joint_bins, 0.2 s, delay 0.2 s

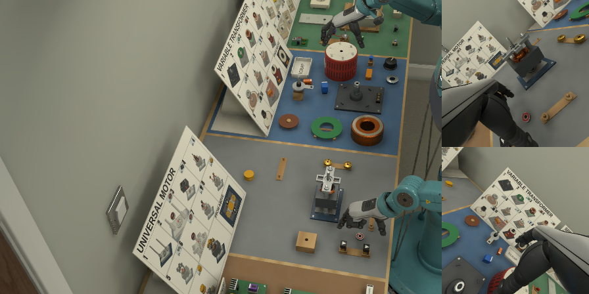R joints 9 18 -15 125 7 -91 22, 419 -209 1048, 0 0 -100, 100 0 0, 96, tips 15 -12 123, 21 106 124, 4 106 125. L joints -34 44 1 112 22 -37 25, 285 386 890, 0 0 -100, -100 -1 0, 69, tips 15 10 123, 15 -105 124, 6 -43 74. Torso joints 487. Base. Camera 262 1402 2280, 25 -65 -72, -96 -26 -10

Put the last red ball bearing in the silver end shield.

128 128 128 128 128 128 128 255 128 128 128 128 128 128 128 128 128 130 127 126 124 128 130 127 102 128 122 118 128 135 122 128 128 128 128 128 128 128
